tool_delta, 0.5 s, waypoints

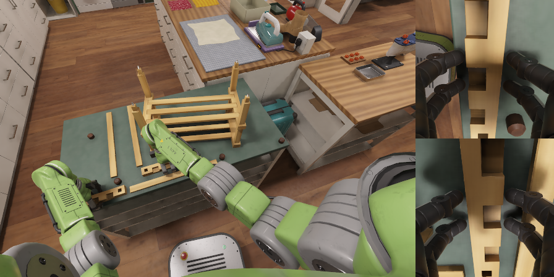R -182 779 368, -1 100 0, 33 0 -94, 44, tips 18 -30 146, 18 30 146, -18 30 146, -18 -30 147. L -467 779 208, 0 100 0, -34 0 94, 44, tips 18 30 147, 18 -30 146, -18 -31 147, -18 30 147. Base. Camera 796, 0 84 55, 100 0 0

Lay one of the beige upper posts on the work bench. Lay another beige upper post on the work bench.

R508503455505506493510t500495500i500505500m500505500r500495500 L486514454501508511510t500505500i500495501m500496500r500505500 B500500500
